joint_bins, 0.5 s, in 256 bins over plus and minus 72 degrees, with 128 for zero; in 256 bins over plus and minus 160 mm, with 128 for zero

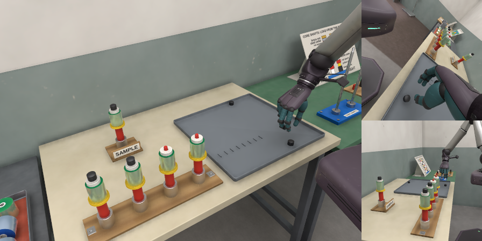R joints 13 25 13 118 37 56 -135, 368 96 97, 0 0 -100, -31 95 0, 29, tips 15 24 124, 24 69 125, 7 69 125, -10 41 66, -21 39 59. Torso joints 630. Base. Camera -308 597 628, 83 -14 -53, -21 -97 -7

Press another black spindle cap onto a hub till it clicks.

129 135 128 127 128 124 123 79 128 128 128 128 128 128 128 128 128 128 128 128 128 128 128 128 128 128 128
